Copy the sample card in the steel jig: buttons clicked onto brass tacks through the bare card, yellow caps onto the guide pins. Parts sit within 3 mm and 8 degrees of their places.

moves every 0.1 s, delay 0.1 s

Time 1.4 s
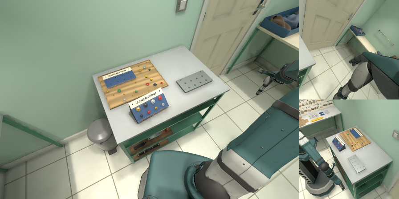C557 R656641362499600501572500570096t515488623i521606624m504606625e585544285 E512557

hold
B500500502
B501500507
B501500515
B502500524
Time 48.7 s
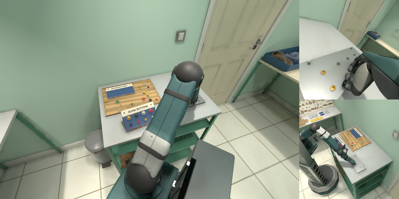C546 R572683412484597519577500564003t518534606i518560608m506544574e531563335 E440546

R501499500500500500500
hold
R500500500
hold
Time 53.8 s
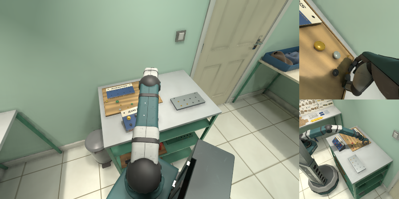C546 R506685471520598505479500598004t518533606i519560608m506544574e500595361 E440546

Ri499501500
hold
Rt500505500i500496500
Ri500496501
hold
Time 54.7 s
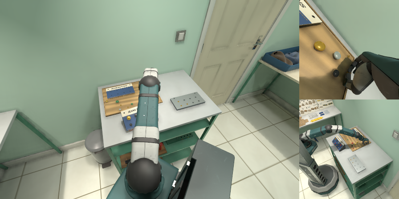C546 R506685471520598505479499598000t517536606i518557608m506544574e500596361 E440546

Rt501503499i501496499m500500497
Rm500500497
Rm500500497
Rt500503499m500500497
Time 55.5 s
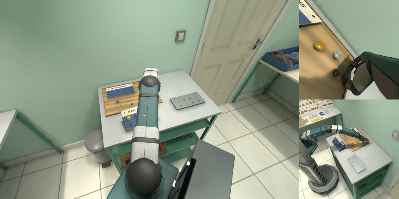C546 R506684471520598504479500598000t518536606i519556608m507544567e501594361 E440546

R508478493500501500500
R516478487500503500500
R525481482500504500500
R534488475500505500500
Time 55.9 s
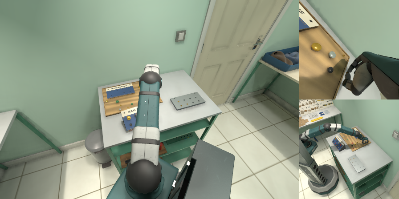C546 R511676467520598504482500598000t518536606i519556608m507544565e503584357 E440546

R538494471499506500500
R542498468499507500500
R544499467499508500500
R544500466500508500500
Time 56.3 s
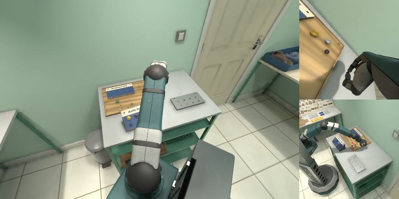C546 R526674455520598502491500600000t518536606i519556608m507544565e510574351 E440546

R544500466500508500500
R544500466499508500500
R544500466499508500500
R544501466500509500500
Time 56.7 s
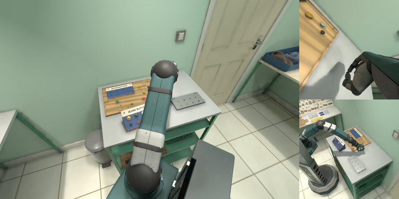C546 R544674441520598499503500600000t518536606i519556608m507544565e517567345 E440546

R543500467500509500500
R540501470499508500500
R535503474499507500500
R529506479500506500500
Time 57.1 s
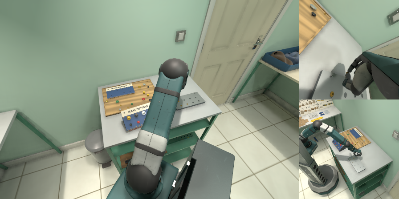C546 R560674428520598497515500599000t518535606i519556608m507544565e523564340 E440546

R522508483500504500500
R514511489500502500500
R508511493500501500500
R504507497
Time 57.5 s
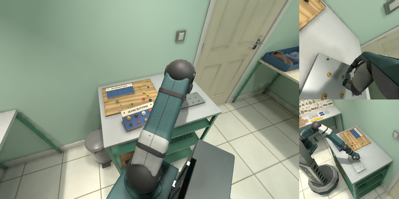C546 R567678422520598496520500598000t518535607i519556608m507544565e526565339 E440546

R502503499500500500500
hold
hold
hold
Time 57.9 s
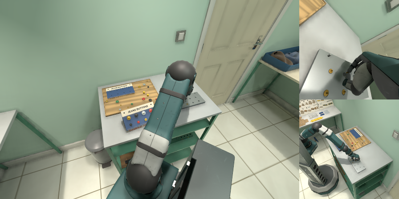C546 R568679422520598496520500598000t518535607i519556608m507544565e527565339 E440546

R501503500500500500500
R501507500
R501508500
R500506500
R500504499
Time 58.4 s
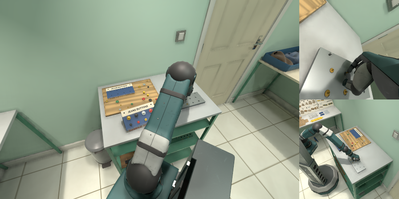C546 R569681422520598496520500598000t518535607i519556608m507544565e527567340 E440546

Rt500503498i501497499
Rt500501500i500499500
R500500500t500499500i500501500
Rt500497500i499503500
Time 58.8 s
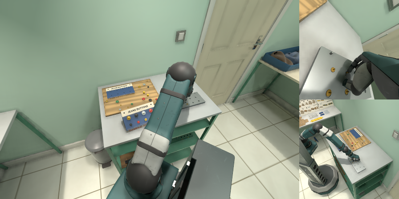C546 R569682422520598496520500598000t518535607i519556608m507544565e527567340 E440546

hold
Rt500499500i500502500
hold
R500500502
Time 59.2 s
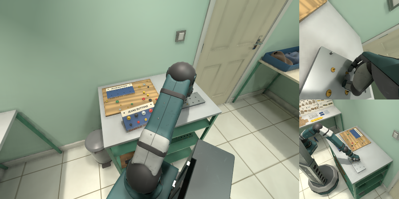C546 R569682422520598496520500598003t518534606i518559608m507544565e527567340 E440546

R501500504
R501500504i500501500m500500501
R500500503
R500500502i499502500
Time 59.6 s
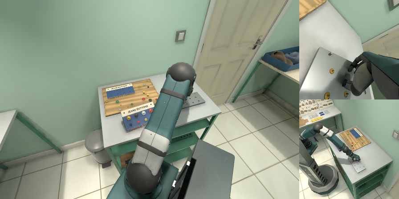C546 R569682423520598496520500598003t518534606i519559607m507544566e527568341 E440546

hold
hold
hold
R500497500i500499500
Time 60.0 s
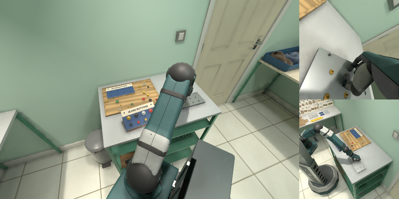C546 R569682423520598496520500598004t518534606i518561607m507544566e527568341 E440546

R499493499
R496487499500499500500m500500501
R491482499m500499504
R480482499500497500500m500500506
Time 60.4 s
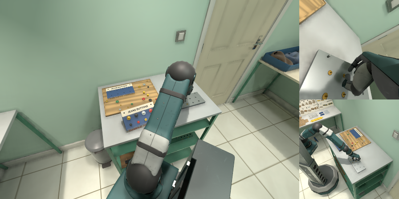C546 R567678423520598496520500598003t518534606i518560607m507544567e526565339 E440546

R468486498500495501500t500499500i500501500m500500503
R456491498500494501500m500500502
R448495497500494502500i500501500m500500502
R444498497500494503500
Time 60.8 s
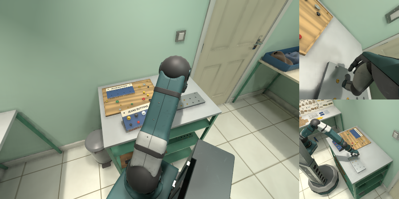C546 R551673422519598498512500599004t518533606i518561608m507543571e518558336 E440546

R442499496500495504500m500500502
R441500497500495504500m500500502
R441501497500495505500
R440501497500495505500
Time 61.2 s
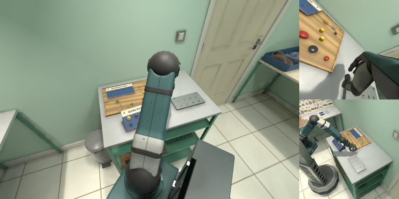C546 R527673421514599500504500600004t518533606i518561608m507543574e509554335 E440546

R440501497500496505500
R440500495500496505500
R441500492499495505500
R441500489499495505500
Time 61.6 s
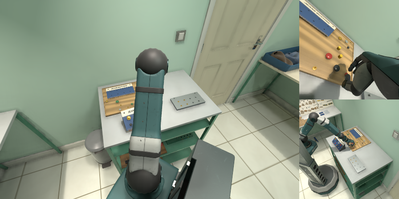C546 R504673419507600500498500600004t518533606i518561608m507543574e500552334 E440546

R441500486500495505500
R443499484500494504500
R444500482500493503500
R449502482499492503500
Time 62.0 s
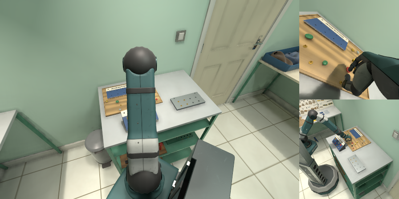C546 R481673412502600500489500599004t518533606i518561608m507543574e491550332 E440546

R454505484499493502500
R463509487500493501500
R471514490500494501500
R481515494
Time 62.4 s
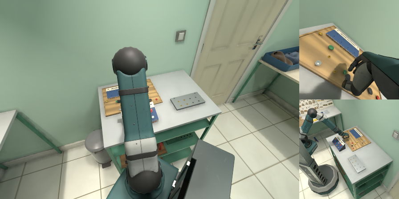C546 R466677407500600500479500598004t518533606i518561608m507543574e485551332 E440546

R489513497
R496508499
R498503499500499500500
hold
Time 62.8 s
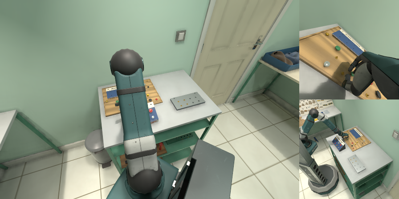C546 R463681406500600500478500598004t518533606i518561608m507543574e483553334 E440546

R499500500500500500500
R500500500
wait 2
R496505500500499500500
R493509501500498500500
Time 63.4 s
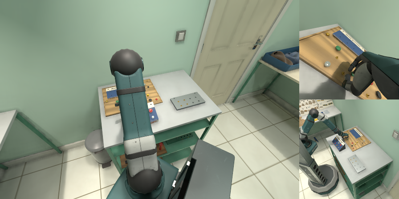C546 R463681406500600500478500598004t518533606i518561608m507543574e483553334 E440546

R493511501
R496509501
R499507500
R500504500
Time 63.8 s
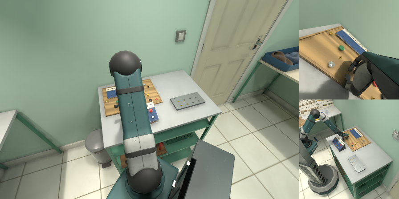C546 R461685406500600500476500597004t518533606i518561608m507543574e482556337 E440546

hold
Rt500505500i501495500
hold
Ri500495500
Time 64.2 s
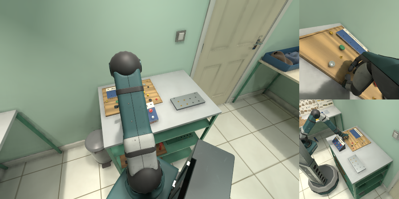C546 R461685407500600500477500597000t518536606i519558608m507543574e481556337 E440546

Ri500495500
Rt500498499i500499499
Rt501501498i501497498m500500497
R500502499
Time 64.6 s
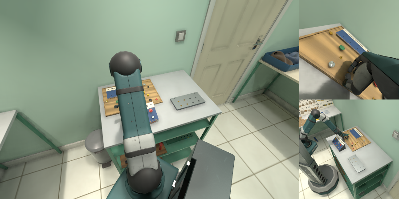C546 R461685407500600500477500597000t518535606i519557607m507543574e481556337 E440546

Rt500503499i500497499m500500497
Rm500500497
Rm500500497
Rm500500497
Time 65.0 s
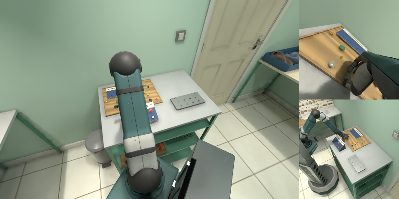C546 R461685407500600500477500597000t518535606i519557607m507543569e481556337 E440546

R501500500m500500497
R501496500
R502489501m500500497
R506481502500501500500m500501498
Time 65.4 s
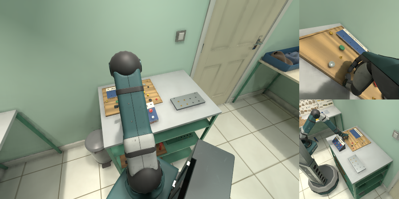C546 R461683406500600500477500597000t518535606i519557608m507543566e482555336 E440546

R512476504500503500500t500502499i500498499m500501500
R523477508500505500500
R534482511500507500500m500500502
R545489515500510500500
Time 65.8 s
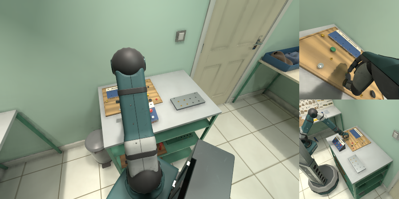C546 R469675409500600500483500599000t518535606i519557608m507544566e487550331 E440546

R552495517500511500500
R556499518500512500500
R558500516500512500500
R560500513500512500500m500500501
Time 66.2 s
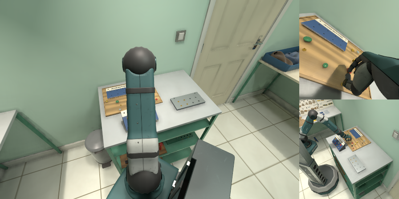C546 R491673416499600500500500600000t518535606i519557608m507544567e495551333 E440546

R561500509500512499500i500497499
R561500505500511499500t500503499m500500499
R561500501500512499500t500503498
R561500497500512500500i501496498m500500498
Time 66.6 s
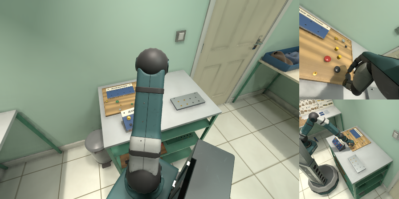C546 R515673419499600500517500599000t518535606i518556608m507544567e505553334 E440546

R561500496500512499500
R562500496500511499500m500501499
R562500495500511499500
R562500496500511499500
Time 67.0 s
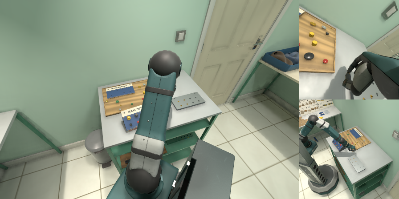C546 R539673417500600500532500595000t517535606i519556608m507545565e514554334 E440546

R562500497500511499500
R561500497500511500500
R558500497500510500500
R554501497501509499500
